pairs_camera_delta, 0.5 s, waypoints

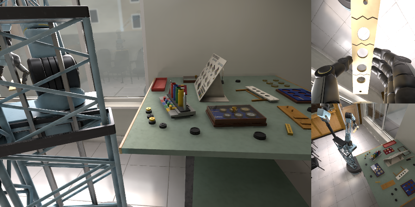R -840 -126 1044, 3 93 36, -81 23 -53, 53, tips 0 -41 176, 30 35 178, 0 35 178, -30 35 178. Base. Camera 441, -5 -93 -38

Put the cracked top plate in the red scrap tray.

position x=-1 y=+0 z=-2 rotation rx=+0.1 ry=+0.0 rz=+0.0 grip=-14 thumb thumb_x=+0 thumb_y=+14 thumb_z=-3 index index_x=+0 index_y=-8 index_z=-2 middle middle_x=+0 middle_y=-8 middle_z=-2 ring ring_x=+0 ring_y=-8 ring_z=-2 | base forward=+101 left=-9 turn_left=-10.9
